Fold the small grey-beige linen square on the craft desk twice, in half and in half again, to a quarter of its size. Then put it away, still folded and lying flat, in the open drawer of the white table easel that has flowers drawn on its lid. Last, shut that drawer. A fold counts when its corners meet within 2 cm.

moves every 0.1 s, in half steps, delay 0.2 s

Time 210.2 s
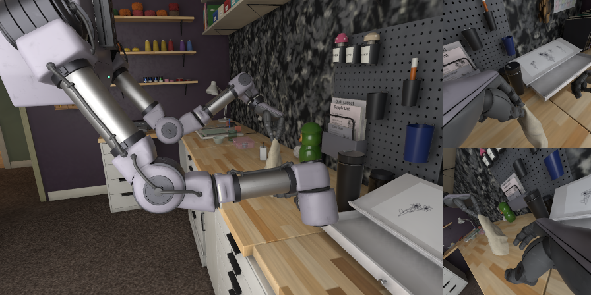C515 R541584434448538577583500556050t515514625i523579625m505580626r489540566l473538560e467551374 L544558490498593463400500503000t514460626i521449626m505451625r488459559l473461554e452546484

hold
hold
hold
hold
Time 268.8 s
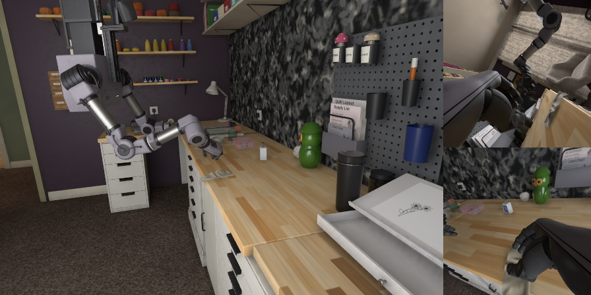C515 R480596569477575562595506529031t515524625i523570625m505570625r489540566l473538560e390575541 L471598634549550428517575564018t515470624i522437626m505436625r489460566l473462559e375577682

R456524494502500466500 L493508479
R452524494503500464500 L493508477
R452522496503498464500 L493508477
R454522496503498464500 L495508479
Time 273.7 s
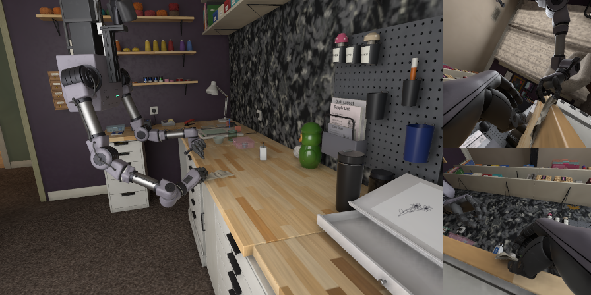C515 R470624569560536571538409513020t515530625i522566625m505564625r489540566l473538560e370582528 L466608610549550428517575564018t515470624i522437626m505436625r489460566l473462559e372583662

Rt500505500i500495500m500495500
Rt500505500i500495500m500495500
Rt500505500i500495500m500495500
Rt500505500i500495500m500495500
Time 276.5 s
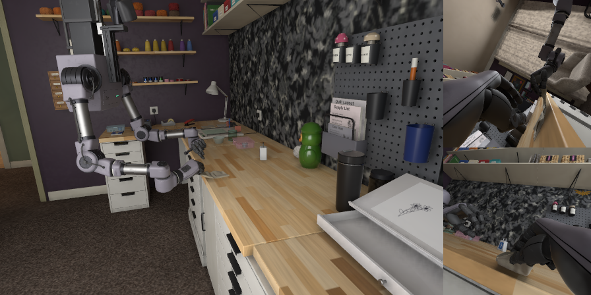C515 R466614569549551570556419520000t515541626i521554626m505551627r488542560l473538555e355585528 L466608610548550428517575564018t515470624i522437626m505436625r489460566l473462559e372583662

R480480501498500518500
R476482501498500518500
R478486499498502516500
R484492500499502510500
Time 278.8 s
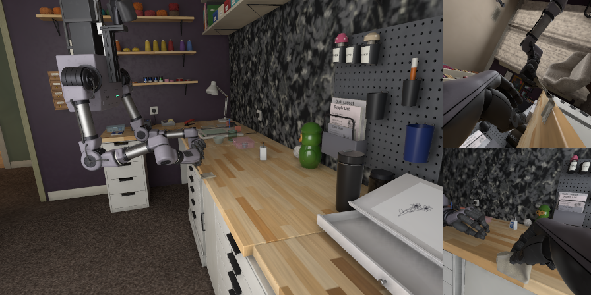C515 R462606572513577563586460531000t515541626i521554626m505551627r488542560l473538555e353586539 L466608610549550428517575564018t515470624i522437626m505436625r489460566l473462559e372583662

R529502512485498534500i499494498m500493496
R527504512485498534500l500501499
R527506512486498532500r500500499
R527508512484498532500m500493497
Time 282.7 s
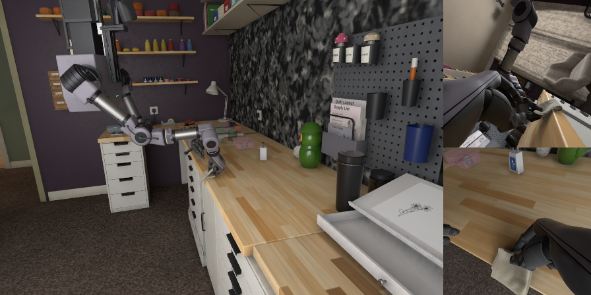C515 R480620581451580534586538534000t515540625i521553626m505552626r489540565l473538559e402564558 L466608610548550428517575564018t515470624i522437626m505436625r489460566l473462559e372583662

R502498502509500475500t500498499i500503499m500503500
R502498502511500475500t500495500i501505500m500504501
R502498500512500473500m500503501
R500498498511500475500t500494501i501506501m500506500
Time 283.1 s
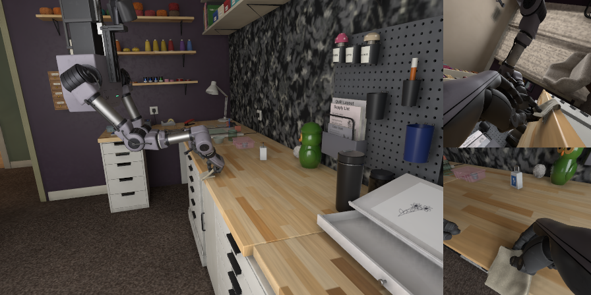C515 R481619582467585540591518536003t515538624i521555625m505556625r489540566l473538560e395571557 L466608610548550428517575564018t515470624i522437626m505436625r489460566l473462559e372583662

R500496500509500477500t500498501i500503501m500503500
R504498502506500485500t500495500i500505500m500505500
R504500502505500493500t500493500i501507500m500507500
R504502501t500490500i501509500m500509500
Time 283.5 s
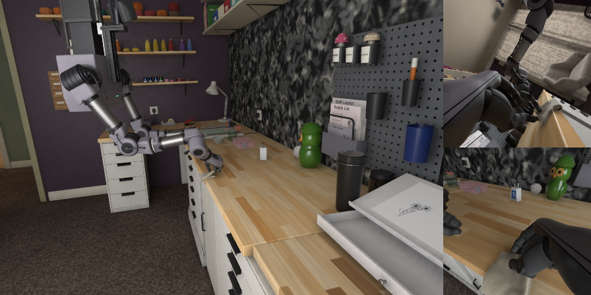C515 R482618582483587546593499537014t515533624i522561626m505561625r489540566l473538560e388575556 L466608610548550428517575564018t515470624i522437626m505436625r489460566l473462559e372583662

R502506500t500491500i501509500m500509500
R500508500500502498500
R498506500501500496500
hold
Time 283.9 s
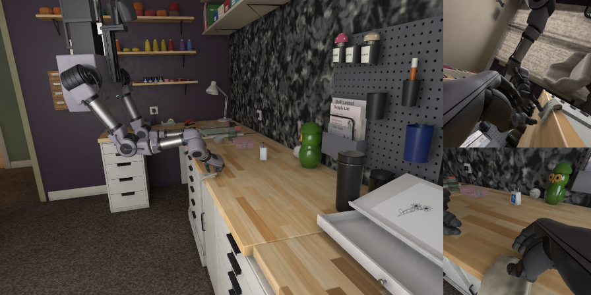C515 R482619582486586548593495537033t515523624i523571626m505571625r489540566l473538560e387575555 L467608610549550428517575564018t515470624i522437626m505436625r489460566l473462559e372583662

hold
hold
R500496500
R500492500
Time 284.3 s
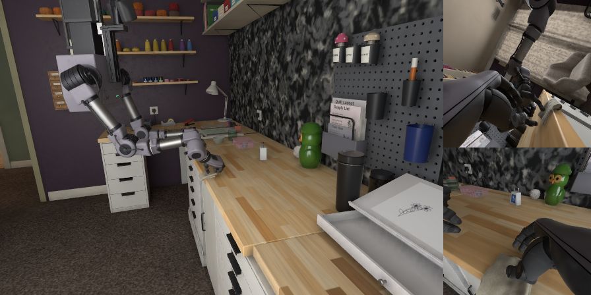C515 R482620582487586549593493537038t515521624i523573625m505574625r489540566l473538560e386576555 L466608610549550428517575564018t515470624i522437626m505436625r489460566l473462559e372583662

R500488500
R500484500
R498480500502500496500
R496478499503500494500
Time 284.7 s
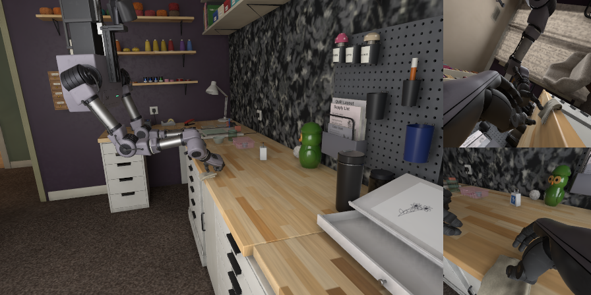C515 R482618582487586549593493537038t515521624i523573625m505574625r489540566l473538560e386576555 L466608610549550428517575564018t515470624i522437626m505436625r489460566l473462559e372583662

R494486499
R498494500500500498500
hold
hold
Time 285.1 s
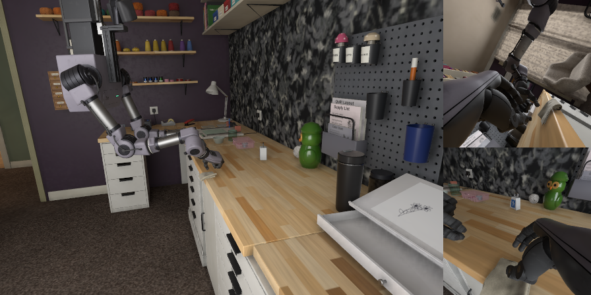C515 R481614582489586549592490537038t515521624i523573625m505574625r489540566l473538560e385577555 L466608610548550428517575564018t515470624i522437626m505436625r489460566l473462559e372583662

R491494495503502494500t500498500i500501500m500501500
R477486489504502488500t500497500i500503500m500503500
R458480482505502480500
R447476477506504472500
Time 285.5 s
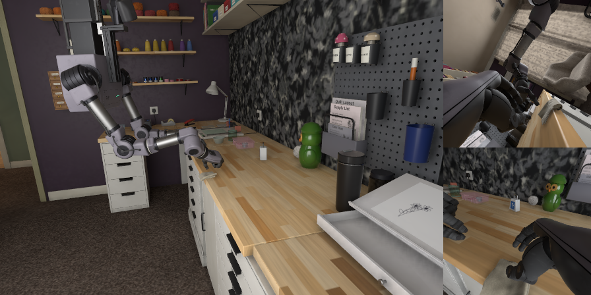C515 R481613581493586550592486536040t515520624i523574625m505574625r489540566l473538560e383577555 L467608610549550428517575564018t515470624i522437626m505436625r489460566l473462559e372583662

R442480478506504469500
R448490483504504466500
R457500488504506466500
R463510491504506468500
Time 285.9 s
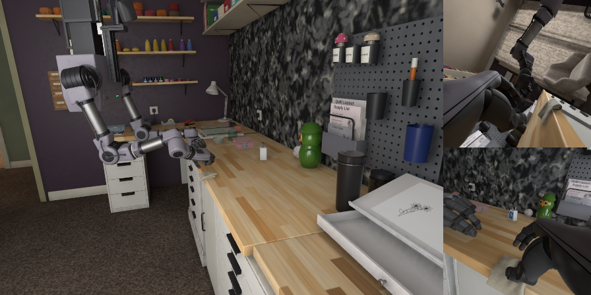C515 R470609577512584553588467533044t515518624i523576625m505577625r489540566l473538560e367583553 L466608610548550428517575564018t515470624i522437626m505436625r489460566l473462559e372583662

R467514492502506470500
R467514492502506470500
R467514494502506468500
R467514494502508468500
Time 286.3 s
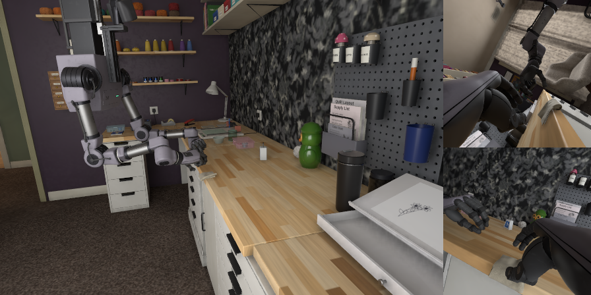C515 R463610575533578553580446529044t515518624i523576625m505577625r489540566l473538560e351586551 L466608610548550428517575564018t515470624i522437626m505436625r489460566l473462559e372583662

R471514494502508472500
R476516495501506476500
R484518498501506480500
R490516499502508482500
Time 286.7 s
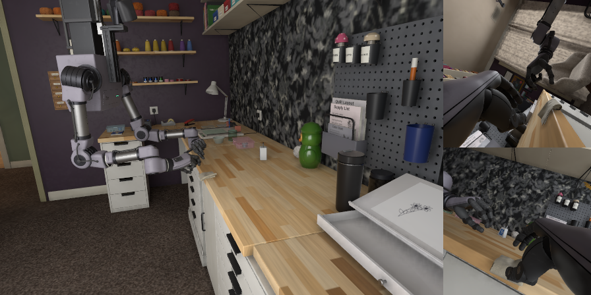C515 R457613574552568552567430524044t515518624i523576625m505577625r489540566l473538560e338586547 L466608610548550428517575564018t515470624i522437626m505436625r489460566l473462559e372583662

R492518501502508484500
R492516501500506486500
R492518501500506486500
R494518501500508486500
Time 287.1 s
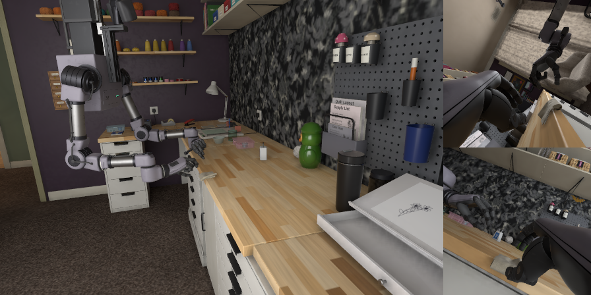C515 R456616573563560549559422520044t515518624i523576625m505577625r489540566l473538560e334585543 L466608610548550428517575564018t515470624i522437626m505436625r489460566l473462559e372583662

R494518501500508488500
R494516501500506488500
R496518503500506486500
R500520502498508486500
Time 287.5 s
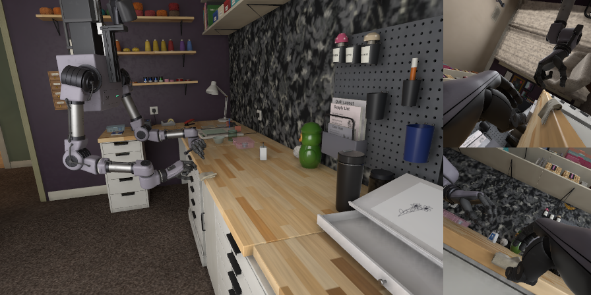C515 R454619573572554544552416517044t515518624i523576625m505577625r489540566l473538560e333585540 L466608610548550428517575564018t515470624i522437626m505436625r489460566l473462559e372583662

R510520503498510488500
R515520506497510490500
R517518506497508492500
R514512504499506496500
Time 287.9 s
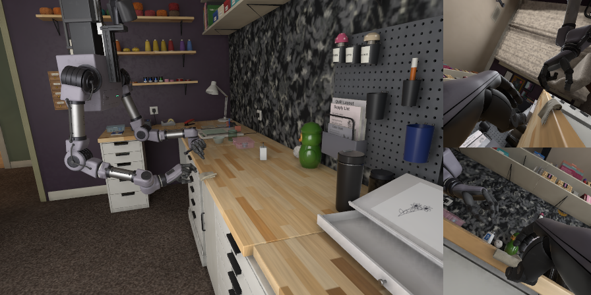C515 R455623574579547539545412515044t515518624i523576625m505577625r489540566l473538560e336585538 L466608610549550428517575564018t515470624i522437626m505436625r489460566l473462559e372583662

hold
R502502500
hold
R500500500
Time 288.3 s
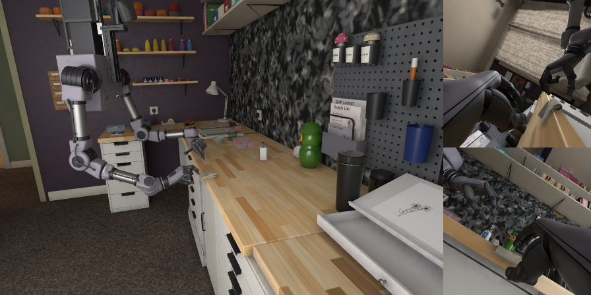C515 R458626574582545535543411514044t515518624i523576625m505577625r489540566l473538560e340586540 L466608610549550428517575564018t515470624i522437626m505436625r489460566l473462559e372583662

R502500500t500498500i500501500m500501500
R510500503
R519498507
R527498508
R529500508
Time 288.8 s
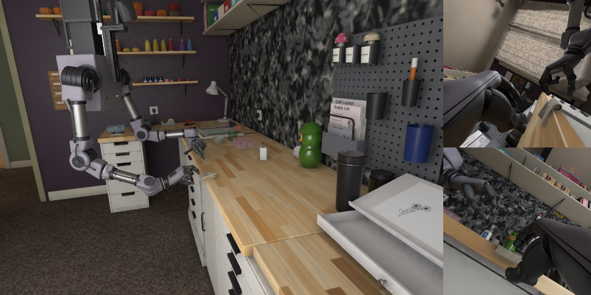C515 R459626575582545535543411514046t514517624i523577625m505577625r489540566l473538560e341586540 L466608610548550428517575564018t515470624i522437626m505436625r489460566l473462559e372583662

R529498508
R529500508
R529498508
R524498505t501502500i500498500m500498500
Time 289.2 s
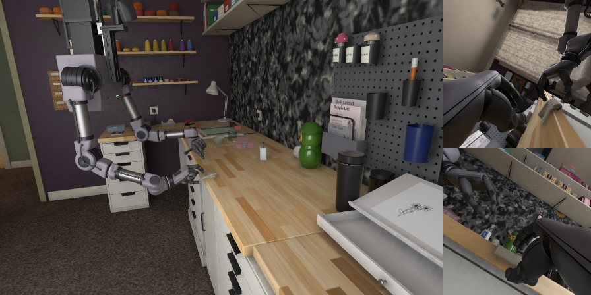C515 R465625576582545535543411514046t514516624i523577625m505578625r489540566l473538560e347586541 L466608610549550428517575564018t515470624i522437626m505436625r489460566l473462559e372583662

R516498504t501504500
R506498503t501512499i500494500m500495499r500500498l500500498
R502496500t500502500i500498500m500498500r500500501l500500501
R498496500t500504500i500497500m500497500r500500501l500500501
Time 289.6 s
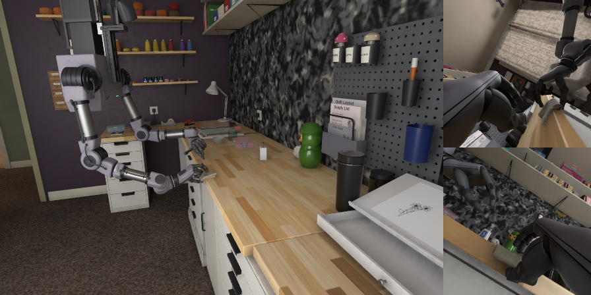C515 R470625578582545535543411514043t515518624i523576625m505576625r489540566l473538560e352586542 L467608610549550428517575564018t515470624i522437626m505436625r489460566l473462559e372583662

R498496498t501515496i499491498m500491498r500500498l500500499
R498496500t500501500i500497500m500498500r500499500l500500499
R498496500t499498501i500498500m500498501r500500501
R498494500t500502500i500499500m500499500r500500501
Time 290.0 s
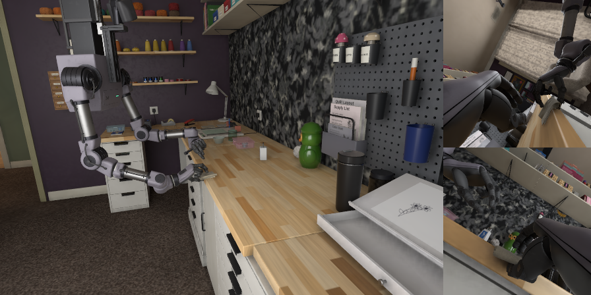C515 R470624578582545535543411514028t516527623i523570625m505570624r489540565l473538559e351586542 L466608610548550428517575564018t515470624i522437626m505436625r489460566l473462559e372583662

Rt502519495i499491498m500491497r500501498l500501498
R496498498t500498500i500500501m500499500r500501500l500500501
R496496499t499496502i500500501m500499502r500500501
R498494500t499496503i500498501m500499502
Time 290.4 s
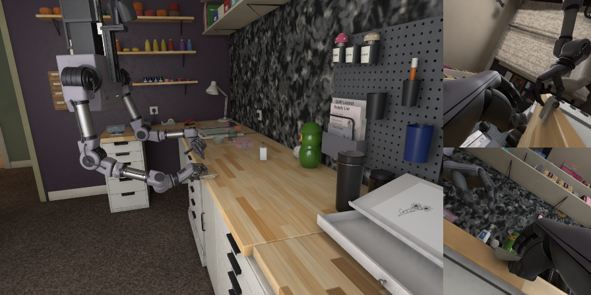C515 R469623577582545535543411514017t516533622i522565624m505566624r489540565l473538558e350586542 L466608610548550428517575564018t515470624i522437626m505436625r489460566l473462559e372583662

R498494500t500501501m500496500
Rt500503499i500498499m500498499
Rt501514496i499493498m500493498r500500498l500500498
R500498500t500501500i500499500m500500501r500500499l500500499
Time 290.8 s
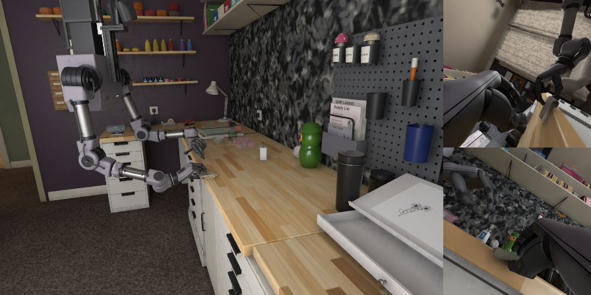C515 R469622577582545535543411514017t515531624i522562625m505563625r489540566l473537560e349586542 L466608610548550428517575564018t515470624i522437626m505436625r489460566l473462559e372583662

Rt501508498i500496499m500496499r500500499l500500499
Rt501514495i499493498m500493497r500500497l500500498
Rt501512496i499493498m500493497
Rt500503499i500497499m500498499r500500497l500500498
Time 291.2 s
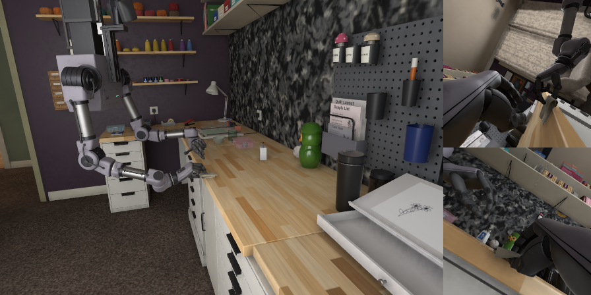C515 R468622577582545535543411514007t516538623i521559624m505560625r489540565l473537558e348586542 L466608610549550428517575564018t515470624i522437626m505436625r489460566l473462559e372583662

Rt500502500i500497500r500500497l500500498
Rt500501500i500498500m500500501l500500498
Rt500500501r500501497l500500498
Rr500501497l500501498
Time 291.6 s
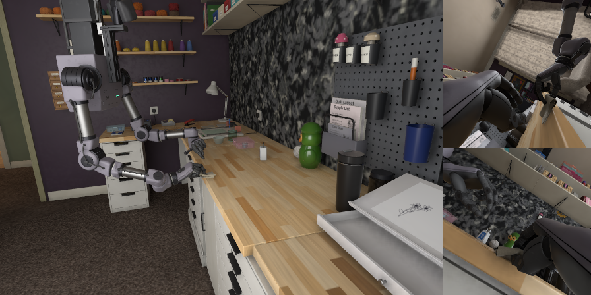C515 R468622577582545535543411514000t516542622i521557624m505556623r489540561l473538556e348586542 L466608610549550428517575564018t515470624i522437626m505436625r489460566l473462559e372583662

Ri500498500l500501498
Ri500497500m500499500r500501499
Rl500501499
R500494500e500494500 L500494500e500494500
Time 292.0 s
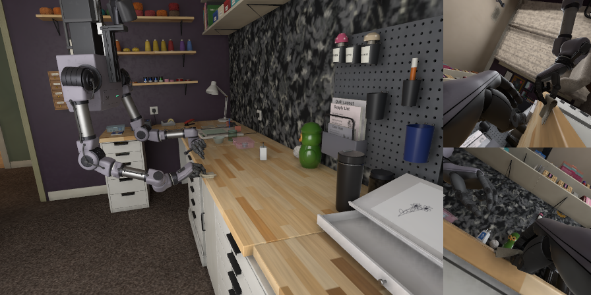C515 R468622577582545535543411514000t516541623i521556625m505556624r488541557l473538553e348586542 L466608610549550428517575564018t515470624i522437626m505436625r489460566l473462559e372583662

R500480500t500502499m500499500r500500501l500501500e500480500 L500480500e500480500
R500462500e500464500 L500464500e500466500
R500452500l500500501e496458501 L500452500e498458500
R500450500e496458501 L500450500e498458500
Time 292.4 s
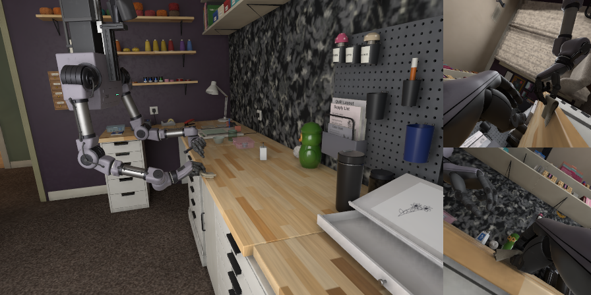C515 R468619577582545535543411514000t515541623i521555625m505555624r488542558l472539552e348585542 L466605610548550428517575564018t515470624i522437626m505436625r489460566l473462559e372581662

R500454500t500502500e498458502 L500454500e498460500
R500456500r500500501e500458500 L500456500e500458500
R500458500e500458500 L500458500e500458500
R500458500m500499500e500458500 L500458500e500458500
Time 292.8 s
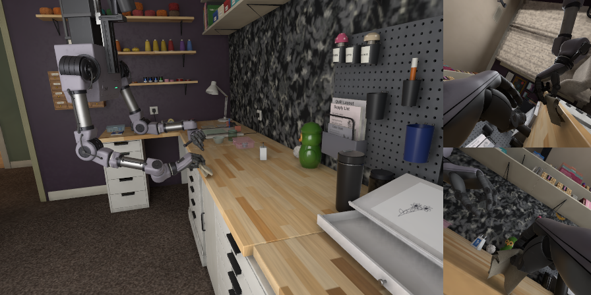C515 R469608577582545535543411514000t515541623i521555625m505555624r488542558l472539553e348575543 L466594610549550428517575564018t515470624i522437626m505436625r489460566l473462559e372572662

R500464500i500497499e502460498 L500464500e500460500
R500474500t500503499e508460497 L500474500e504460499
hold
hold
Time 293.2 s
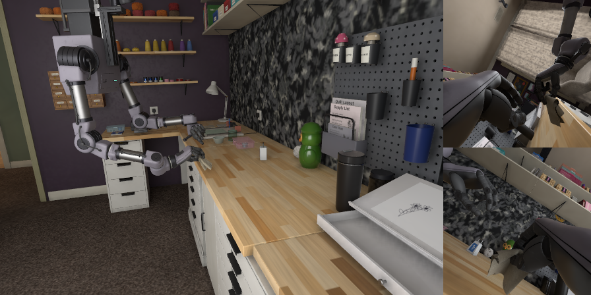C515 R469600577582545535543411514000t515541623i521555625m505555625r488542559l472539553e348566543 L466586610549550428517575564018t515470624i522437626m505436625r489460566l473462559e372563662

hold
hold
hold
hold
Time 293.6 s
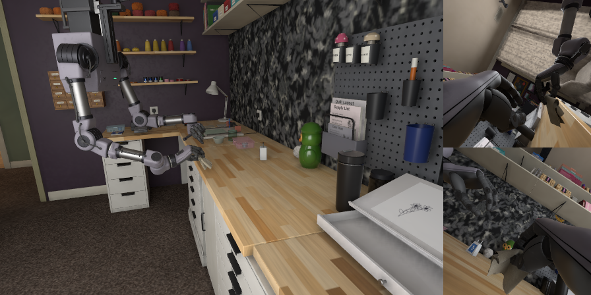C515 R469600577582545535543411514000t515541623i521555625m505555625r488542559l472539553e349564542 L466585610548550428517575564018t515470624i522437626m505436625r489460566l473462559e372560662

R503484510501492494500 L493500509
R505468523500484488500 L486500518502500502500
R506458529500480486500 L473500535504498502500
R502458531500478486500 L464500546504498502500
R500458532500474486500 L457502553504498502500
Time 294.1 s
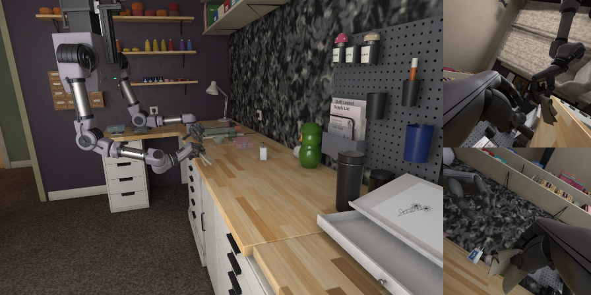C515 R469595580582541541537409518000t515541623i521555625m505555625r488542559l472539553e350564543 L464585613548551429516575565018t515470624i522437626m505436625r489460566l473462559e370560664

R500456534500472486500 L456502557504498502500
R496462534497472490500 L456500557504498502500
R492462533495468489500 L454502559504500502500
R490466533493466491500 L454502559503500504500
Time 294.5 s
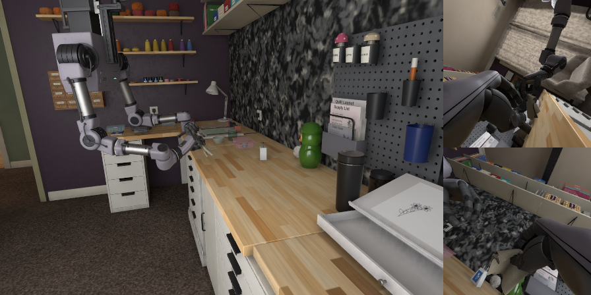C515 R469586588576533556523406523000t515541623i521555625m505555625r488542559l472539553e354564543 L455586624549554431514573567018t515470624i522437626m505436625r489460566l473462559e361561674

R490470531491466493500 L456502557503498504500
R486474528489468494500 L457502555504498502500
R483478526488466496500 L454502557504498502500
R483482522486466500500 L454502557504500502500
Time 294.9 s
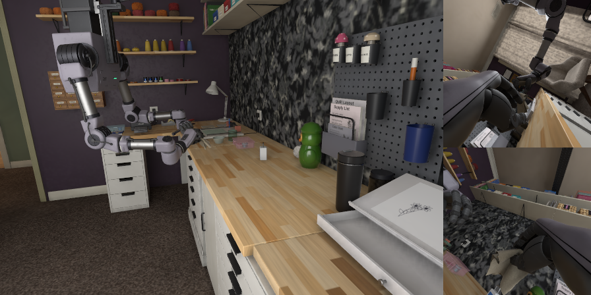C515 R466579596562532571510406533000t515541623i521555625m505555625r488542559l472539553e359563544 L445586637548558434511571570018t515470624i522437626m505436625r489460566l473462559e351557688

R484486516481466504500 L454502557504500502500
R484492512479468505500 L456502557504498502500
R483496508479472507500 L456502557504498502500
R484498500477474509500 L457502555503498504500
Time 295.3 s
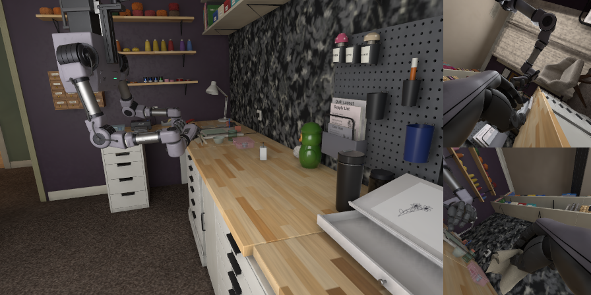C515 R461576600543542580501411546000t515541623i521555625m505555625r488542559l472539553e364562545 L435587649547561436509569572018t515470624i522437626m505436625r489460566l473462559e343549702

R485500494474474511500 L461502549503498504500
R487500490472476511500 L469502538504500502500
R490502487472480513500 L481500524
R490502481472484515500 L491500511
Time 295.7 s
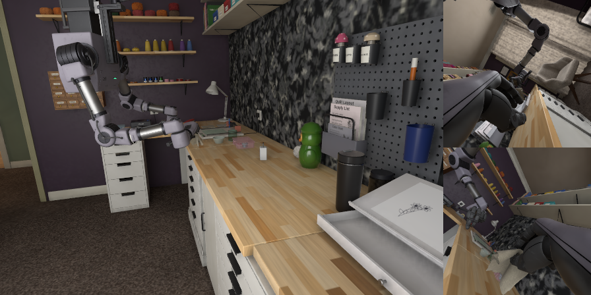C515 R457576600524558578496421561000t515541623i521555625m505555625r488542559l472539553e369561547 L427587661547564439506567574018t515470624i522437626m505436625r489460566l473462559e338537715

R491504477472488516500 L498500504
R493502475472490516500
R495500475472490515500
R495498475474494515500
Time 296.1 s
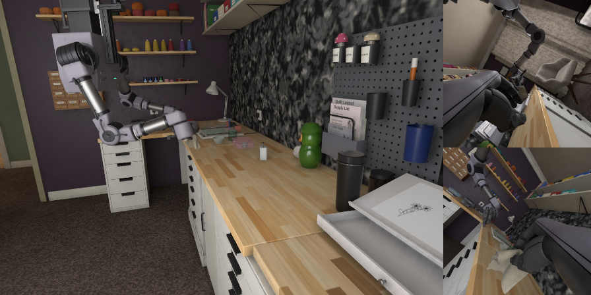C515 R455578595509575566497434575000t515541623i521555625m505555625r488542559l472539553e374560547 L425587663546564439506566574018t515470624i522437626m505436625r489460566l473462559e337534718

R495498473474496515500
R495498473478498513500
R497498475480498512500
R498498484487498506500
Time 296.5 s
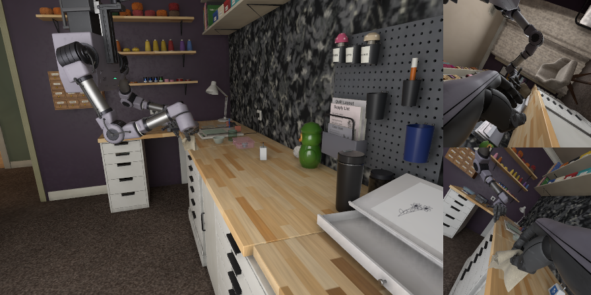C515 R453578589498586550500450586000t515541623i521555625m505555625r488542559l472539553e378558549 L425587663546564439506566574018t515470624i522437626m505436625r489460566l473462559e337534718

hold
R500500500
hold
hold
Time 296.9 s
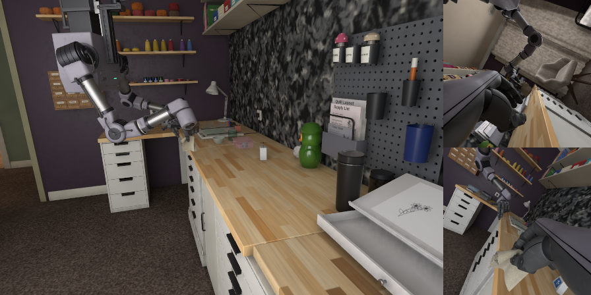C515 R452578586494590544501456590000t515541623i521555625m505555625r488542559l472539553e380557549 L425587663546564439506566574018t515470624i522437626m505436625r489460566l473462559e337534718

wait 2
B501499500
B503496501
B505491502
B509485502
B512480503
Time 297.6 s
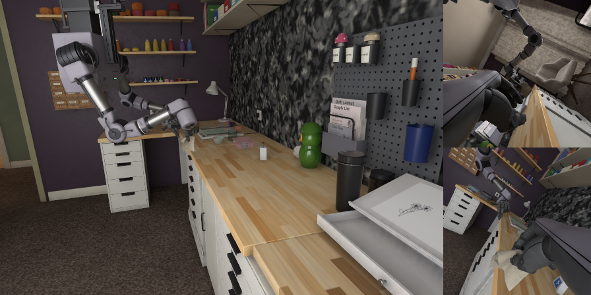C515 R453578586494590544501456590000t515541623i521555625m505555625r488542559l472539553e380557548 L425587663546564439506566575018t515470624i522437626m505436625r489460566l473462559e337534718

B515475504
B518471504
B522466505
B524462506
